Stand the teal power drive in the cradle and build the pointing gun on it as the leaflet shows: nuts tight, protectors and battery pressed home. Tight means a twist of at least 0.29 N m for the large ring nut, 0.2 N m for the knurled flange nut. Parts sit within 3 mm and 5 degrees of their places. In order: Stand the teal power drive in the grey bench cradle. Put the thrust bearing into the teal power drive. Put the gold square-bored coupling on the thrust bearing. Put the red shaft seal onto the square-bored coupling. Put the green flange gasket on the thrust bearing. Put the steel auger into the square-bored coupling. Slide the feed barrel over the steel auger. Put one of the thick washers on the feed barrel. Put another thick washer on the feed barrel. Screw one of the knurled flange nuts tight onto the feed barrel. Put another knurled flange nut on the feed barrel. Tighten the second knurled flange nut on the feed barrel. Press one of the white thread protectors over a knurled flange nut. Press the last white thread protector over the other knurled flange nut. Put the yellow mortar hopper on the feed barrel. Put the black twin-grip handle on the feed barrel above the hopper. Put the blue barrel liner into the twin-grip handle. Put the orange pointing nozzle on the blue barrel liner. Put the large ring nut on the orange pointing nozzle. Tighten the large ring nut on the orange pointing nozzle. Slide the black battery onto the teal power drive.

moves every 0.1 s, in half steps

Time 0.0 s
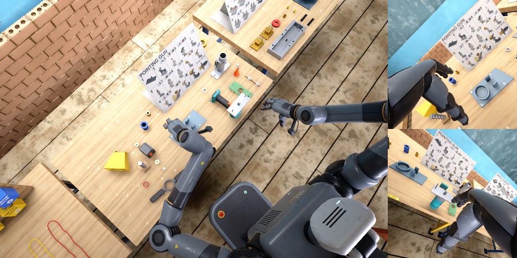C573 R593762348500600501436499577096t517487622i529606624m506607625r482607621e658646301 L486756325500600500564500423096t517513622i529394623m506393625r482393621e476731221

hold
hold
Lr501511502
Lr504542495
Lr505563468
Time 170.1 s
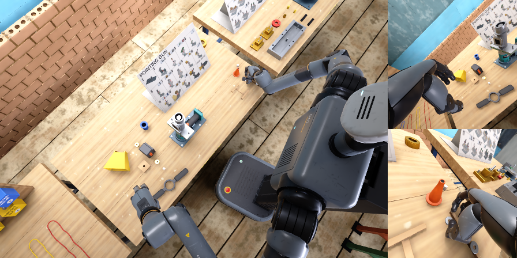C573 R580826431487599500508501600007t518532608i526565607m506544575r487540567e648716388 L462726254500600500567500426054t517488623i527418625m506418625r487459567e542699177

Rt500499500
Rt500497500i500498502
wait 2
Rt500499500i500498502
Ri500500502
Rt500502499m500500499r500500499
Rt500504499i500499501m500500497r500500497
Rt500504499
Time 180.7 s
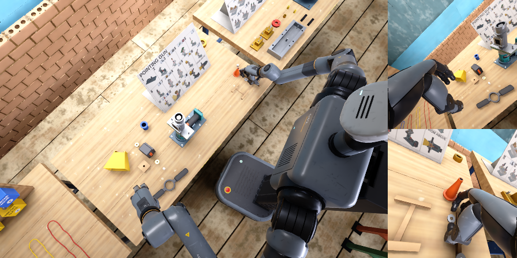C573 R580828430491599490446503584016t518524608i526568608m506544575r487540567e652714388 L461726254500600500567500426054t517488623i527418625m506418625r487459567e542699177

Ri500501501
hold
Rt500502500i500498501
R502502500t500505500i500495500
hold
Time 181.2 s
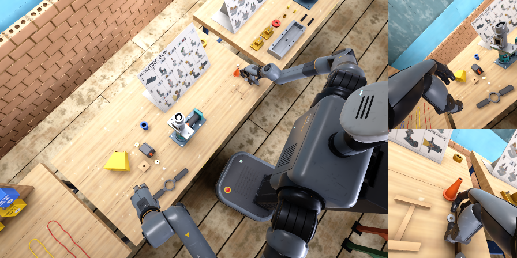C573 R580828430491599490446503584012t518527608i526565609m506544575r487540567e652714388 L461726254500600500567500426054t517488623i527418625m506418625r487459567e542699177

Ri500495500
Ri500495500
Rt500502500i500495500
Rt500502500i500495500
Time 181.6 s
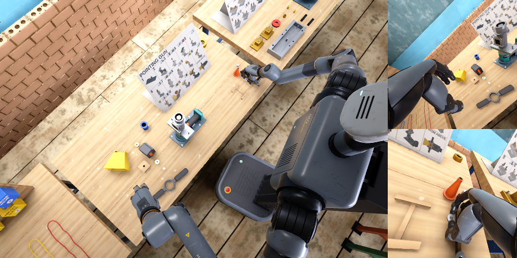C573 R580828430491599490446503584006t518529608i525560609m506544575r487540567e652714388 L461726254500600500567500426054t517488623i527418625m506418625r487459567e542699177

Rt500501500i500498500
Rt500501499i500498499m500500499r500500499
Rt500503498i500497498m500499497r500500497
hold
Rt500505498i500495498m500500497r500500497
Rm500500497r500500497
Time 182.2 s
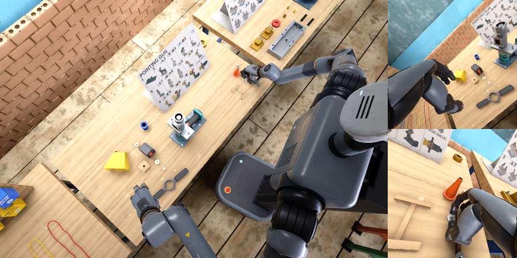C573 R580828430491599490446503584006t517529608i525559609m506543572r487540564e652714388 L461726254500600500567500426054t517488623i527418625m506418625r487459567e542699177

hold
Rm500500497r500500497
R500500500
R500496500m500500497r500500497
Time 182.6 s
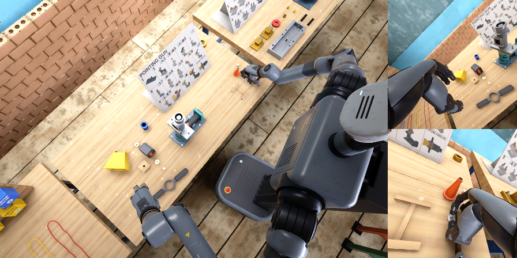C573 R580827430491599490446503584006t517529607i525559609m506543569r487540560e652714388 L461726254500600500567500426054t517488623i527418625m506418625r487459567e542699177

R500490500
R500486500t501504499m500500498r500501498
R500484500
R500482498m500501498r500502499
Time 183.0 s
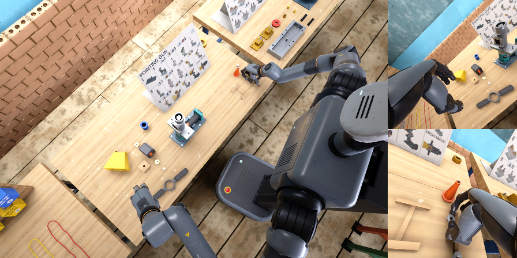C573 R580824430491599490446503584006t517529608i525559609m506543566r487541558e653711389 L461726254500600500567500426054t517488623i527418625m506418625r487459567e542699177

R502478498
R504472496
R506464494
R508466494
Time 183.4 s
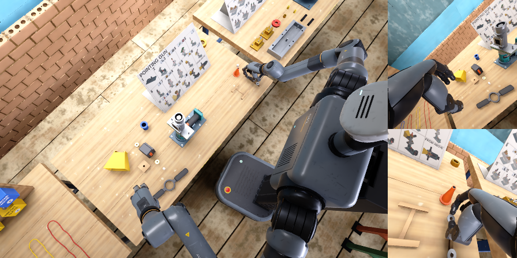C573 R581818429491599490447503584006t517529608i525559609m506544565r486542558e656705392 L461726254500600500567500426054t517488623i527418625m506418625r487459567e542699177

R506476496
R502488498
hold
hold
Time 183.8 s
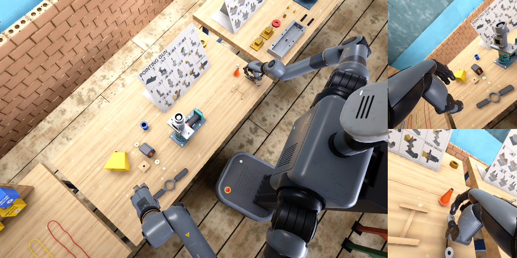C573 R582815429491599490447503584006t517529608i525559609m506544565r486542558e657702393 L461726254500600500567500426054t517488623i527418625m506418625r487459567e542699177

R500500500
hold
Re494492508
Re490484514
R500498502
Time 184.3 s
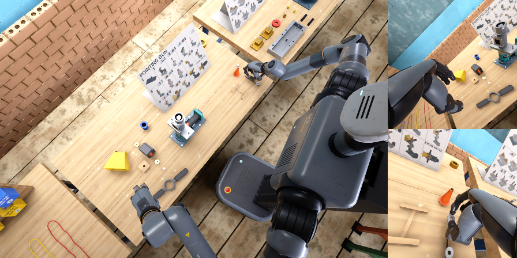C573 R582815428491599490447503584006t517529608i525559609m506544565r486542558e656700394 L462726254500600500567500426054t517488623i527418625m506418625r487459567e542699177

R498486500
R494472492
R480460478500504500500
R464456460500508500500
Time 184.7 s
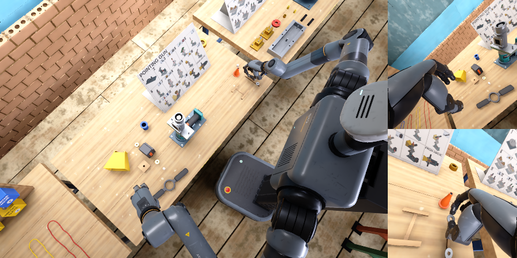C573 R580810427490599490448503585006t517529608i525559609m506544565r486542558e655695397 L462726254500600500567500426054t517488623i527418625m506418625r487459567e542699177

R450458444500510500500e482476520
R440460434500512498500
R436460432500512498500
R436460430500512500500
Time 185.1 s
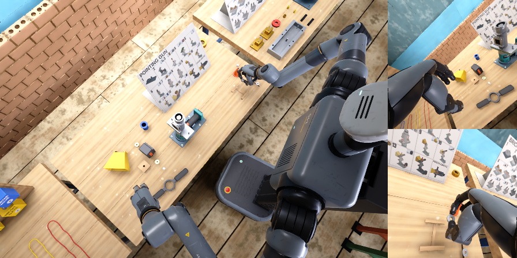C573 R568801413490599491455503589006t517529608i525558609m506544565r486542558e651693400 L461726254500600500567500426054t517488623i527418625m506418625r487459567e542699177

R438460430500514500500
R438460430500514498500
R436460430500512498500e462546498
R434460432500512500500e456548496
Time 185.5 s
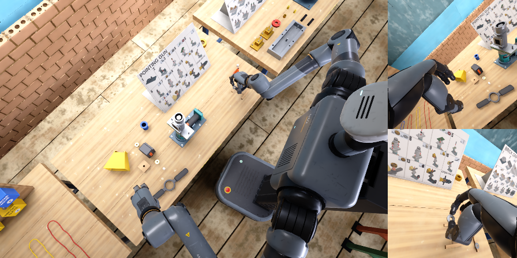C573 R554792397490599492465504593006t517529608i525558609m506544565r486542558e646702399 L462726254500600500567500426054t517488623i527418625m506418625r487459567e542699177

R434460432502512500500e450558488
R436460430500514498500e442564484
R438460430500514500500e434562480
R436458430500512500500
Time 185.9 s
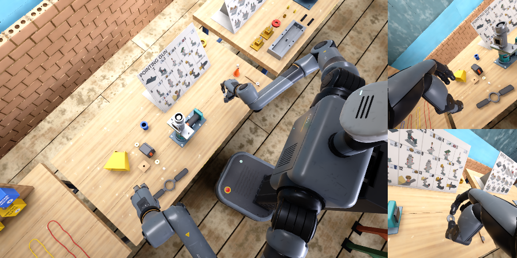C573 R540783382489599494474503597006t517529608i525558609m506544565r486542558e633715396 L461726254500600500567500426054t517488623i527418625m506418625r487459567e542699177

R436460432500512498500
R436460432500514498500
R436460430500514500500e404536468
R436460430500514500500e400524468
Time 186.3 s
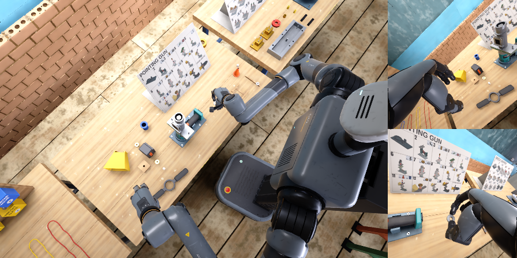C573 R526774366489599495484503599006t517529608i525558609m506544565r486542558e614725389 L461726254500600500567500426054t517488623i527418625m506418625r487459567e542699177

R436460432502512500500e402522458
R438460432500512500500e400510460
R446464438498510500500e386454505
R454470450500510500500e380408535
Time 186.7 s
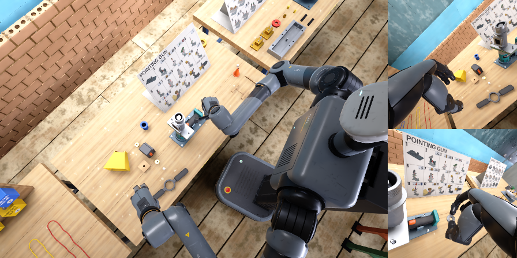C573 R513765351489599497493503600006t517529608i525558609m506544565r486542558e591724383 L461726254500600500567500426054t517488623i527418625m506418625r487459567e542699177

R456472460500510498500e388402523
R450466452498512498500e392410495
R446462442498512498500e398420472
R450464442500510500500e416438460
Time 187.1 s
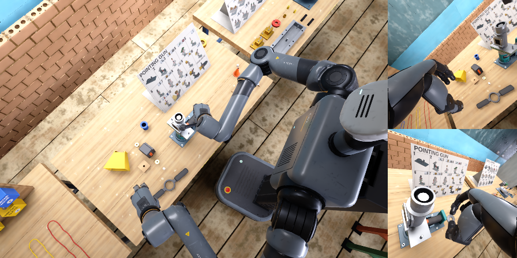C573 R502758340489599499502501600006t517529608i525558609m506544565r486542558e567705383 L461726254500600500567500426054t517488623i527418625m506418625r487459567e542699177

R458472452500508500500e440456460
R470480466498506500500e460470470
R482486480498504500500e476482480
R492494492
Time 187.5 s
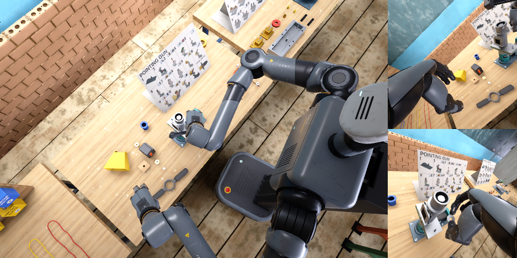C573 R495753332489599500507501600006t517529608i525558609m506544565r486542558e557698375 L461726254500600500567500426054t517488623i527418625m506418625r487459567e542699177

hold
hold
hold
R500504500 L500504500
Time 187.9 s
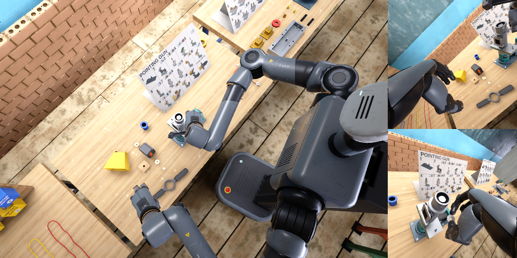C573 R495753332489599499507501600006t517529608i525558609m506544565r486542558e557697375 L461726254500600500567500426054t517488623i527418625m506418625r487459567e542699177

R500516502e500516500 L500516500e500516500
R502534502e500534500 L500534500e500534500
R502546500e500544500 L500546500e502544500
R500550500e500546498 L500552500e502544500
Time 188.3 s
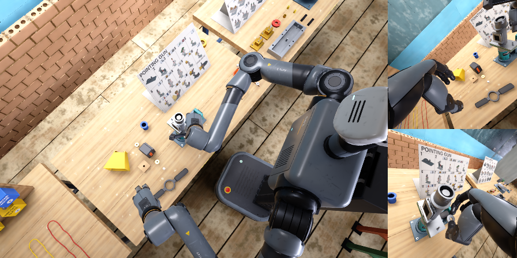C573 R495761332489599499507501600006t517529608i525558609m506544565r486542558e557704375 L461735254500600500567500426054t517488623i527418625m506418625r487459567e542705177

R498548500e500544498 L500548500e502544500
R500540500e500540500 L500540500e500542500
R500528500e498536502 L502528500e498538500
Re498522502 L502512500e496524500
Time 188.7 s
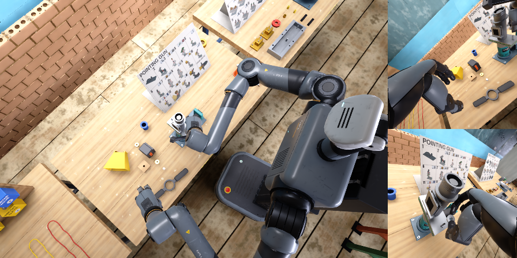C573 R495769332489599499507501600006t517529608i525558609m506544565r486542558e557713375 L462743254500600500567500426054t517488623i527418625m506418625r487459567e542714177

hold
R502500500
hold
L500502500
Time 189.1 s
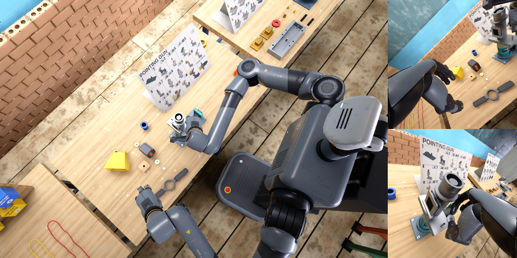C573 R495769332489599499507501600006t517529608i525558609m506544565r486542558e557713375 L462742254500600500567500426054t517488623i527418625m506418625r487459567e542715177

R500502500
R500510500
R500520500
R500528500
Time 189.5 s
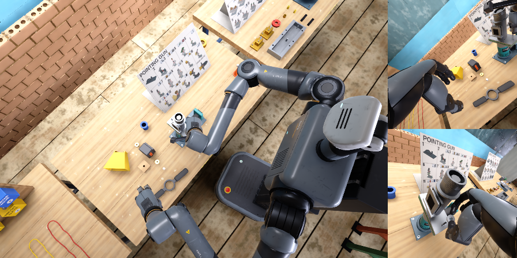C573 R495772332489599499507501600006t517529608i525558609m506544565r486542558e557714375 L461742254500600500567500426054t517488623i527418625m506418625r487459567e542715177

R500534500
R500528500
R500520502500502500500
R500510500
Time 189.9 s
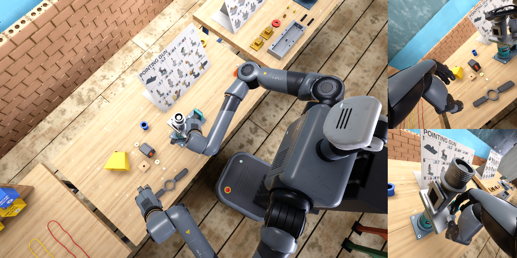C573 R495778332489599500508501600006t517529608i525558609m506544565r486542558e558717374 L461742254500600500567500426054t517488623i527418625m506418625r487459567e542715177

hold
hold
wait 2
R502502502500500502500
R502502502500500504500
